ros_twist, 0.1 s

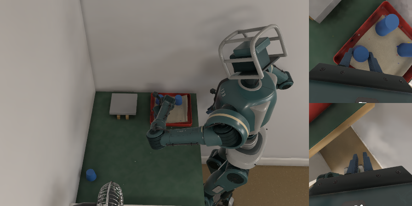R 231 -252 773, 50 0 -87, 0 -100 0, 16. L 468 -37 858, 35 -25 -90, -59 -81 0, 45. Base. Camera -50 1151 2421, 28 -60 -75, -90 -43 1

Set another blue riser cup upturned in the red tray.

right_twist: {linear: {x: 0.000, y: 0.000, z: 0.000}, angular: {x: 0.00, y: 0.00, z: 0.00}}
right_gripper: {position: 0.016}
left_twist: {linear: {x: 0.001, y: 0.005, z: -0.002}, angular: {x: 0.00, y: 0.00, z: 0.00}}
left_gripper: {position: 0.042}
cmd_vel: {linear: {x: 0.000, y: 0.000}, angular: {z: 0.00}}
